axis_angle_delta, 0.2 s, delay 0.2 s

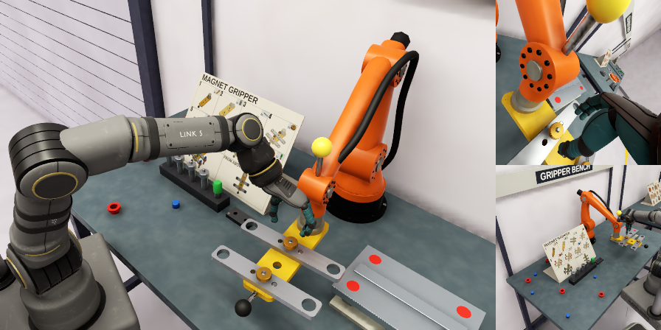R 492 -163 221, -1 0 -100, 52 -85 0, 52, tips 12 7 105, 18 71 105, 3 71 106. Base. Camera 123 -597 782, 42 68 -60, 86 -52 1

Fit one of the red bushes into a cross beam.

position: -3.3 4.8 -0.1; rotation: 0.01 0.01 1.00 6.8; gripper: 5.4; thumb: 0.0 -0.1 0.0; index: 0.0 0.1 0.0; middle: 0.0 0.1 0.0
base: 0.0 0.0 0.0
